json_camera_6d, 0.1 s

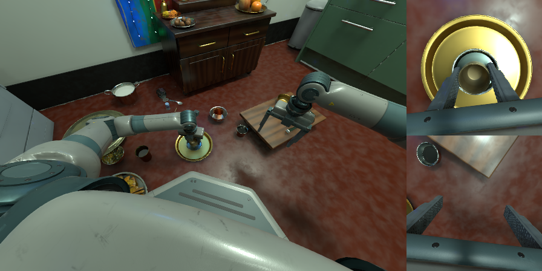R 322 3 615, -1 56 83, 80 50 -33, 125. L -57 37 829, 3 41 91, 98 17 -11, 54. Camera 741, 0 -56 -83
{"right": {"position": [0.322, 0.003, 0.615], "rotation": [0.599, -0.663, 0.448, 0.800, 0.501, -0.330], "gripper": 0.125}, "left": {"position": [-0.057, 0.037, 0.829], "rotation": [0.201, -0.898, 0.391, 0.979, 0.170, -0.111], "gripper": 0.054}}

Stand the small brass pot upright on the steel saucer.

{"right": {"position": [0.322, 0.003, 0.615], "rotation": [0.599, -0.663, 0.448, 0.800, 0.500, -0.330], "gripper": 0.125}, "left": {"position": [-0.057, 0.037, 0.829], "rotation": [0.201, -0.898, 0.391, 0.979, 0.170, -0.112], "gripper": 0.077}}
